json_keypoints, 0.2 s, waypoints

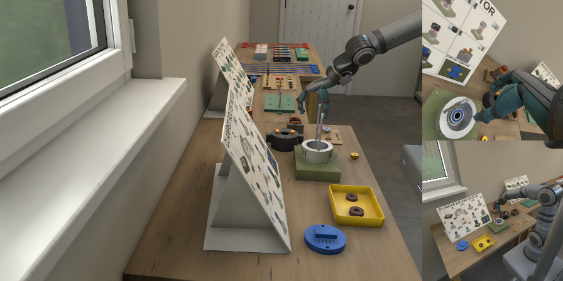R 466 -9 179, 0 0 -100, 92 -38 0, 57, tips 13 3 105, 17 71 105, 3 73 105. Base. Camera 572 1120 575, 16 -90 -40, -99 -17 -1
{"arm": {"points": [465.6, -8.9, 298.8, 430.0, 5.6, 178.8, 501.1, -23.9, 178.8], "thumb": [13.1, 2.5, 105.3], "index": [17.4, 70.9, 105.4], "middle": [3.1, 73.2, 105.1]}, "base": [0.0, 0.0, 0.000]}

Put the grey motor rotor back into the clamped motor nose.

{"arm": {"points": [515.9, -38.0, 315.4, 483.1, -24.8, 195.4, 548.6, -51.8, 195.4], "thumb": [13.0, 4.9, 104.8], "index": [17.4, 68.8, 105.4], "middle": [3.1, 69.7, 105.1]}, "base": [0.0, -0.1, -0.001]}
